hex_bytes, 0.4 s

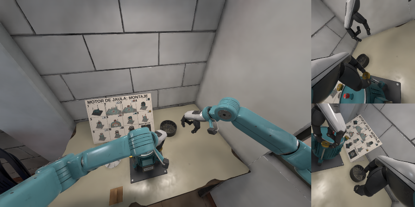R 172 445 341, -1 100 0, -69 0 73, 23, tips 15 20 124, 15 73 126, 6 43 74. L 20 475 250, 0 100 0, -48 0 -88, 13, tips 16 -28 124, 15 -67 125, 7 -45 67. Base. Camera 1432, 0 63 78, 100 0 0

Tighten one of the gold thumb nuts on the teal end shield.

800800800800800800C2F800800800800800800800800800800800800800800800FFF7F973F7D78168BE7DA800800811800800800
